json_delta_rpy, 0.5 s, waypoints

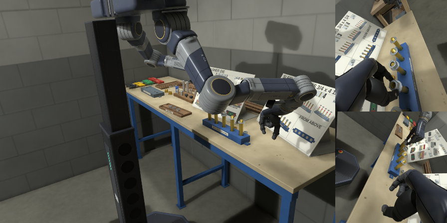R 376 -406 143, 0 0 -100, 14 99 0, 23, tips 16 20 124, 15 73 125, 7 43 74, -10 41 66, -22 39 60. L 438 -8 123, 0 1 -100, -35 94 0, 9, tips 15 -29 124, 15 -63 125, 7 -44 64, -10 -41 57, -22 -41 52. Base. Camera -357 -979 595, 43 83 -35, 87 -48 -8

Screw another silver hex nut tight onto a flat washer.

{"right": {"position": {"x": -0.2, "y": -0.1, "z": 0.0}, "thumb": {"thumb_x": 0.1, "thumb_y": 0.0, "thumb_z": 0.0}, "index": {"index_x": 0.2, "index_y": -0.1, "index_z": 0.0}, "middle": {"middle_x": 0.0, "middle_y": 0.1, "middle_z": 0.2}, "ring": {"ring_x": 0.0, "ring_y": 0.1, "ring_z": 0.0}, "little": {"little_x": 0.2, "little_y": 0.0, "little_z": 0.1}}, "left": {"position": {"x": 0.2, "y": 0.5, "z": -0.7}, "rotation": {"roll": -0.3, "pitch": 0.3, "yaw": -46.7}, "grip": 0.00, "thumb": {"thumb_x": 1.9, "thumb_y": -11.9, "thumb_z": -3.0}, "index": {"index_x": 1.6, "index_y": 10.9, "index_z": -3.0}, "middle": {"middle_x": 0.0, "middle_y": -0.7, "middle_z": -1.5}, "ring": {"ring_x": -0.5, "ring_y": -2.4, "ring_z": -1.7}, "little": {"little_x": 0.1, "little_y": -0.6, "little_z": -1.0}}, "base": {"forward": -0.1, "left": 0.2, "turn_left": 0.0}}
